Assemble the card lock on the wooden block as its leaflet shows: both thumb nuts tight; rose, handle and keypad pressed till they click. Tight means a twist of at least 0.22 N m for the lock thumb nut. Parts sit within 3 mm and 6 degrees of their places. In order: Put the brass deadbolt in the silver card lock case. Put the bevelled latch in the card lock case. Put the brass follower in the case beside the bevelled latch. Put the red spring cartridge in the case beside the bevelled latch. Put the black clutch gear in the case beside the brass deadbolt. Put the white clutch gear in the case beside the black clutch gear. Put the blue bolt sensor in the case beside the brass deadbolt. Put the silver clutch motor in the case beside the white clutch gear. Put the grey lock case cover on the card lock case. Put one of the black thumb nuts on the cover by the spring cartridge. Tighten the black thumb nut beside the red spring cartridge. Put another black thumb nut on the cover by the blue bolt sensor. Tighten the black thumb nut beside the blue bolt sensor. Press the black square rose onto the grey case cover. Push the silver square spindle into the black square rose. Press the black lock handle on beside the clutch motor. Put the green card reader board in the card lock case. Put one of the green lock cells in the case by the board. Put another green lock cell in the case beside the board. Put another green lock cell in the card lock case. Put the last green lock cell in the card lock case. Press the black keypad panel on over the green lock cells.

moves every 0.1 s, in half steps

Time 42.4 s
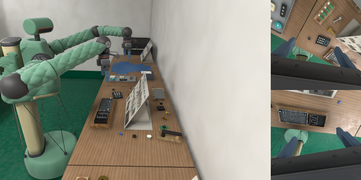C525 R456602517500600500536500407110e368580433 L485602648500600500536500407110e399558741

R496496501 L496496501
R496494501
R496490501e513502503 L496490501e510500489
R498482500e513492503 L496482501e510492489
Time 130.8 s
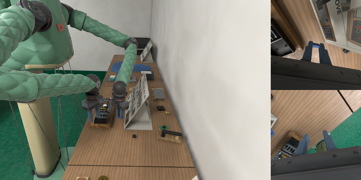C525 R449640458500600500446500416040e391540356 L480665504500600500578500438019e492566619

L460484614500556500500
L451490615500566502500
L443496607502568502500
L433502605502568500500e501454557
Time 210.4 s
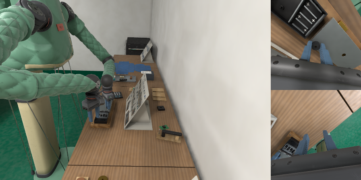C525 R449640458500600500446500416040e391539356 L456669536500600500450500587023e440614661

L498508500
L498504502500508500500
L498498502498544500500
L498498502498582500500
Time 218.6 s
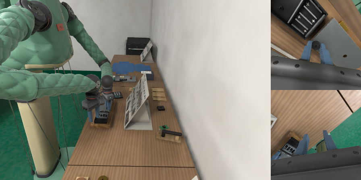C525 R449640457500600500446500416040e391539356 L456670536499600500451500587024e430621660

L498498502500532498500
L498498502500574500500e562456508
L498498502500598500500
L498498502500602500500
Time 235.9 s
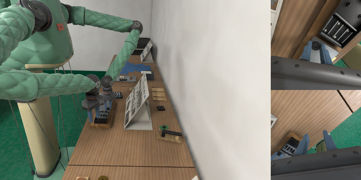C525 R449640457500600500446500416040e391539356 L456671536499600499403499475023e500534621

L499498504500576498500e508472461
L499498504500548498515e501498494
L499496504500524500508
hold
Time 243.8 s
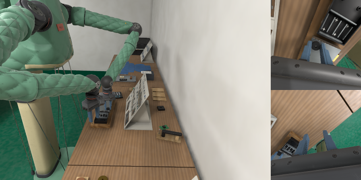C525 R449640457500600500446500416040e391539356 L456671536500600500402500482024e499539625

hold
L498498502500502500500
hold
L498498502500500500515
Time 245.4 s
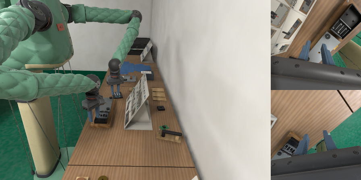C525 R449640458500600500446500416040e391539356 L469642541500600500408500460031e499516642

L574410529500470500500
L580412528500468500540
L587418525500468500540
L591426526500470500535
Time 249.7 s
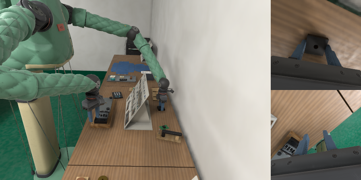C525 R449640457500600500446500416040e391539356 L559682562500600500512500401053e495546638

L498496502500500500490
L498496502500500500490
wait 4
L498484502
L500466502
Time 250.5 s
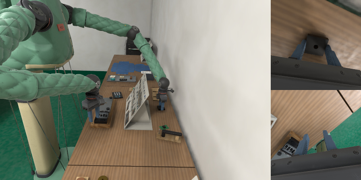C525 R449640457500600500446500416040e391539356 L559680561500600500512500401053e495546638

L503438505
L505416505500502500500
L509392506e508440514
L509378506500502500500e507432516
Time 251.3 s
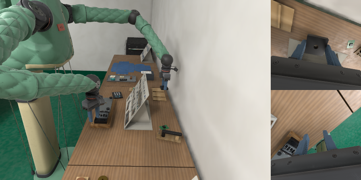C525 R449640457500600500446500416040e391539356 L560634563500600500509500400053e496516651

L461380503500502500500
L443388501500502500500
L421408499e484442528
L399428497500502502500e483448527
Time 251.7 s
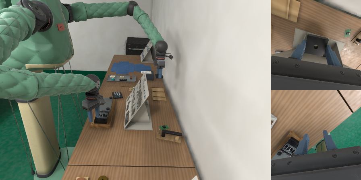C525 R449640458500600500446500416040e391539356 L546612563501600499508499400053e491499661

L387454494500504502500
L377472493
L377494493502502502500
L375510494e497496506
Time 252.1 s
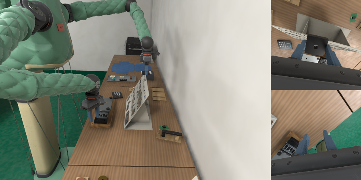C525 R449640457500600500445500416040e391539356 L524607561501600500506500400053e487493668

L377522495500502502500e502504498
L379532495500504500500e504518499
L385546496e510532492
L388558499500502502500e513544486
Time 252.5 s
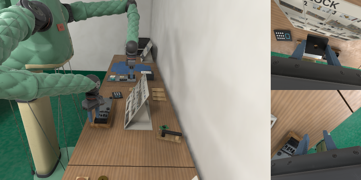C525 R449640458500600500446500416040e391539356 L495616560501600500504500400053e487495668

L394566500e515550485
L404576502500502500500
L410584501500504500500
L416592504
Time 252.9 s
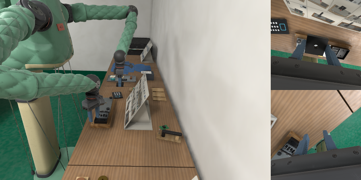C525 R449640458500600500446500416040e391539356 L474634560500600500501500400053e490508665

L424596506498502500500e508590477
L431598507498502500500e506586479
L440596505500502500500
L448594506500502500500
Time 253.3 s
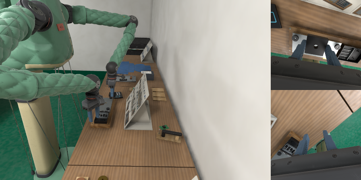C525 R449640458500600500446500416040e391539356 L461656561500600500500500400053e491527661

L460576505e485588501
L473554505e476580518
L485526505e483546515
L495506503e493516503
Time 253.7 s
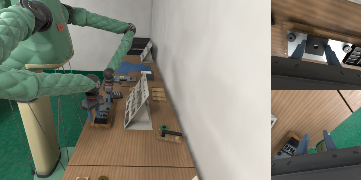C525 R449640458500600500445500416040e391539356 L456666562500600500500500400053e487543663

hold
hold
L482502501e488526510
L467506502e474552519
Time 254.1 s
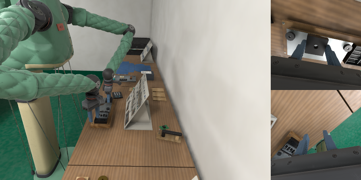C525 R449640457500600500446500416040e391539356 L454667562500600500500500400053e486546664

L461508503e481542513
L465506501e492526498
L480506500
L492508500
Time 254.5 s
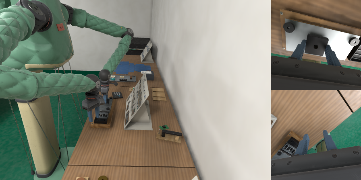C525 R449640458500600500446500416040e391539356 L448669562500600500500500400053e483553666

L500506502
L500506502
L498506502e496510501
L498506502e489520506
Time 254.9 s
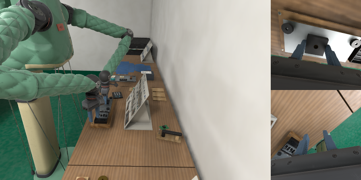C525 R449640457500600500446500416040e391539356 L448671562500600500500500400053e482555666

L498506502e484524511
L498506502e486522508
Le491516502
hold
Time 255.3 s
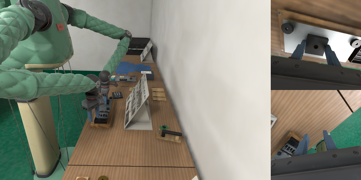C525 R449640458500600500446500416040e391539356 L448671562500600499500499400053e479559669

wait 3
L498502502
L498496502
L498494502
hold
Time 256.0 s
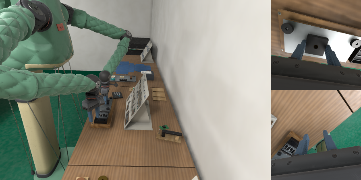C525 R449640457500600500446500416040e391539356 L448671562500600499500499400053e479559670

hold
hold
hold
L498494502502500500515
L498494502502500500511
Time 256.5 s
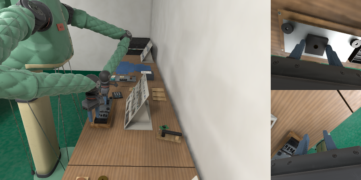C525 R449640458500600500446500416040e391539356 L448671562500600500500500400068e479559669

L498494502
hold
R518500503500514500500 L498490502
R550506504500540500500 L497478504
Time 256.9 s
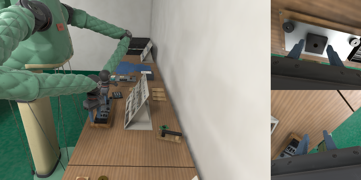C525 R452641458500600500438500421040e392539356 L448669561500600500500500400064e479558669

R575512502500558500500 L499464518500486500500
R585514504500566500500 L499454545500466500500
R587514505498570500500 L498450571500448500500
R587514505498570500500 L498454595500436500500
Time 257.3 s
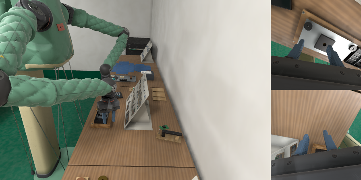C525 R471645458499600499408499461040e401548360 L449659573500600500529500404064e473554682

R587514505500570498486 L496458607498430500500e407472623
R587516503500572498500 L496462613500428500500e398468619
R587518501498570498500 L497466611500430500500e393462610
R590522499498572498500 L497468611500430500500
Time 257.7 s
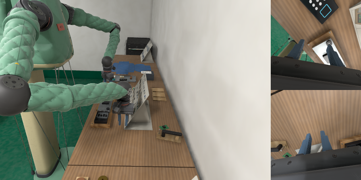C525 R491649458500600500401500515026e410557366 L448651597500600499575500434064e450547710

R587522503500570498500e554544539 L499472610500430498500
R587522505500568498500 L499476612502430500500
R590522507498572498500 L500472616502428500500
R586520510498570500500 L499470610500430500500e382446561
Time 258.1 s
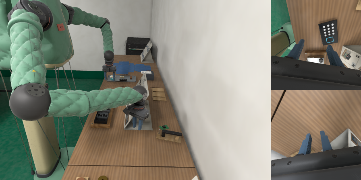C525 R511654459500600500423500564026e420566374 L449645622500600500598500481064e421538730

R582520516500570498500 L500470608500432500500
R585522523500572498500 L500474606500434500500
R580522528498570498500 L499482587500446500500
R580520538498570498500 L499490567502458500500
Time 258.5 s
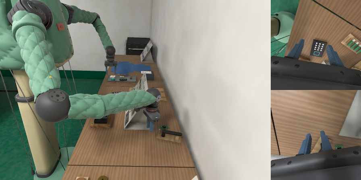C525 R529659464500600500467500594026e431577386 L449641643500600499596501527064e396527740

R572522547498568498500 L501498539502476500500
R567526556500570498500 L501500516500490498500
R551526553500562498500 L498498502500498498500
R536524544498550498500
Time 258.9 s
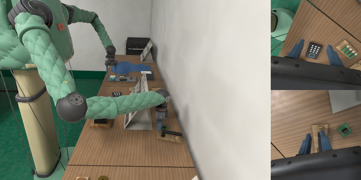C525 R543666475500600500516500599026e441587401 L450641647500600499594500534064e391525741

R519516526498532498500
R504506511500514500500
hold
hold
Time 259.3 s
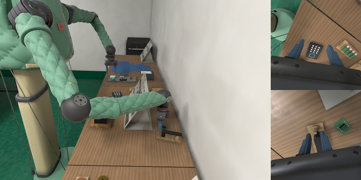C525 R545667478499600500526501597026e443590405 L450641647500600500594500534064e391525741

hold
L500498498
hold
R499498494 L501498496
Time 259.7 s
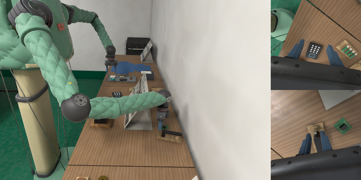C525 R545667478499600500526501597026e443590405 L450641647500600500594500534064e391525741

hold
L499498496
hold
hold
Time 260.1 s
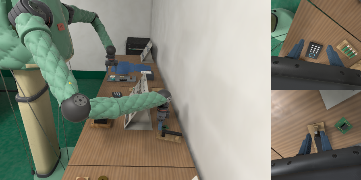C525 R545667477500600500526501597026e443590405 L450641646500600500594500534064e392526741

R496508499500500498500
R494518499
R494522499
R496518499 L498496498
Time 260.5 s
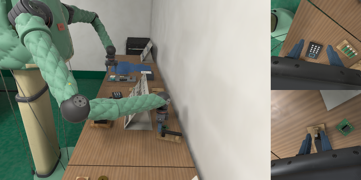C525 R544671477500600500526500597026e442591406 L450641646500600500594500534064e392526741

R498512498
R498504498
hold
R498498500500500500474
hold
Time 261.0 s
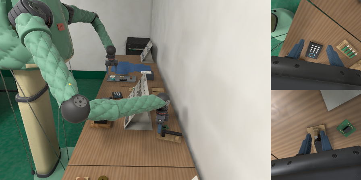C525 R544673477500600500526500597026e442592406 L450641646500600500594500534064e392526741

hold
hold
hold
hold
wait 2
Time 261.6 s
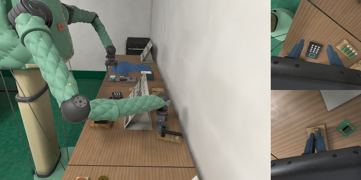C525 R544673477500600499526500597007e442592406 L450641646500600500594500534064e392526741

R498472498
R495448495
R480446476
R458456455
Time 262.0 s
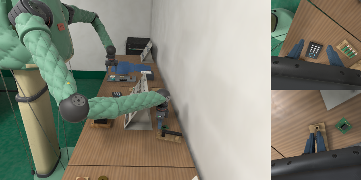C525 R543665475500600499526501597007e441588402 L450641646500600500594500534064e392526741

R427464447502492500500
R401470452502484500500
R387466472500470500500
R386460498500456502500
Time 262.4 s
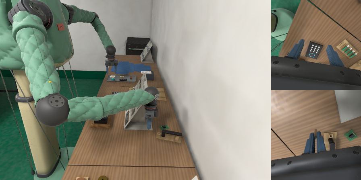C525 R523658467501600500513500599007e427581386 L450641646500600500594500534064e392526741

R388458521500452502500
R389460537502450502500
R390464552502450502500
R396468561500450502500
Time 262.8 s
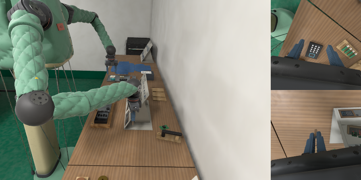C525 R502650473501600500480500598007e419575378 L450641646500600500594500534064e392526741

R400476572500450502500
R407484580500450502500
R411492589500448500500e529526530
R419498592500450500500e537532540
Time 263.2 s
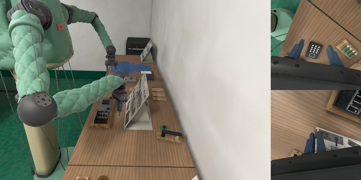C525 R481646489500600499445501584007e421578381 L450641646500600500594500534064e392526741

R424504597502450502500
R426510600502452502500
R429514602500452500500
R434518601500450500500
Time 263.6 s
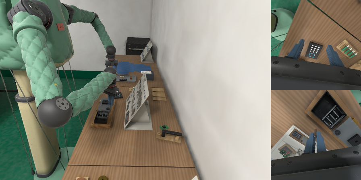C525 R465647511500600500418500558007e430588393 L450641646500600500594500534064e392526741

R436522602500450500500
R440524600500452500500
R445528597502454500500
R450528588502458500500
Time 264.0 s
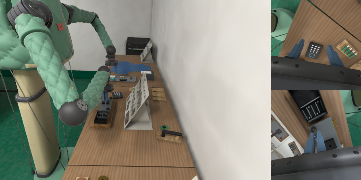C525 R451654537500600499402501520007e439599412 L450641646500600500594500534064e392526740

R460524570500466500500
R472518550500476500500
R483510525502486500500
hold
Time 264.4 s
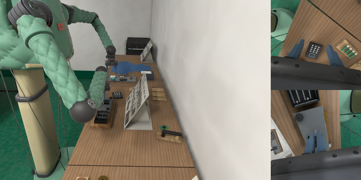C525 R445658549500600499400500500007e444604423 L450641646500600500594500534064e392526740

hold
hold
R503498515
R506498534
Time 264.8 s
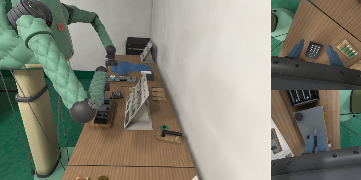C525 R445659549500600500400500500007e444605424 L450641646500600500594500534064e392526741

R508498540
R508496540502500500500
R507496536
R506496532502500500500
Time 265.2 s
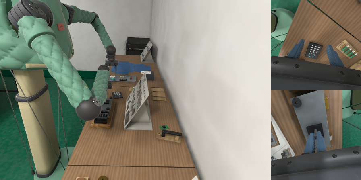C525 R447659558500600500400500500007e448607433 L450641646500600500594500534064e392526740

R503498517
hold
R498502498
R498506498
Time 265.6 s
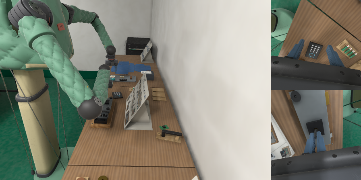C525 R448659561500600501400500500007e448608435 L450641646500600500594500534064e392526740

R498512498
R498516498
R498518498
R498516498
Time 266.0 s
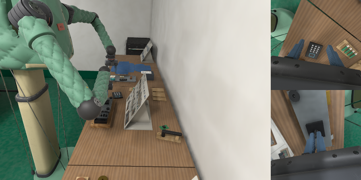C525 R448662561500600501400500500007e448609435 L450641646500600500594500534064e392526740

R496516497
R496516499
R498516500
R498516498
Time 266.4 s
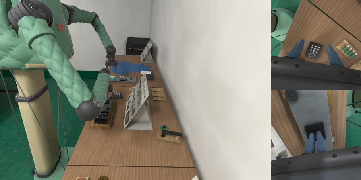C525 R448666562500600501400500500007e446610435 L450641646500600500594500534064e392526740

R498508498
hold
R498500498
hold
R498500498500500500515
R498500498500500500509
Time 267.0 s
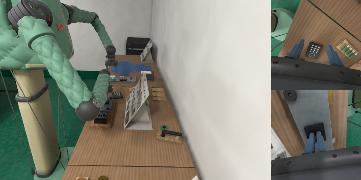C525 R448668561500600501400500500015e446610435 L450641646500600500594500534064e392526740

hold
hold
R498494498
R498480498
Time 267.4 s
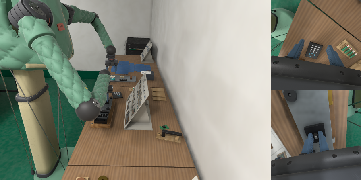C525 R448667561499600501400499500016e446610435 L450641646500600500594500534064e392526740

R499464494
R510458467
R523458435
R537464405500492500500
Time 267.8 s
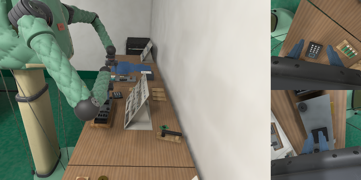C525 R452659552500600501400500499016e447605428 L450641646500600500594500534064e393526740

R544472388500484500500
R547478385500476500500
R551480386500470500528
R553480384500466500500
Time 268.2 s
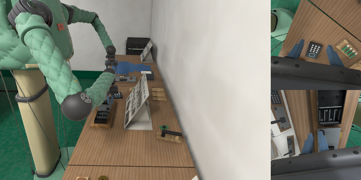C525 R463654526500600501402500479019e444588405 L450641646500600500594500534064e392526740

R554484388500466502500
R559486387498466500500
R561488387498466500500
R564492388500464500500
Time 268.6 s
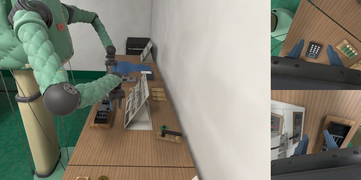C525 R476652502499600500411499454044e438571387 L450641646500600500594500534064e392526741

R568494391500464500500
R573496396500466500500
R578498403500468500500e491450472
R589502409500466500500
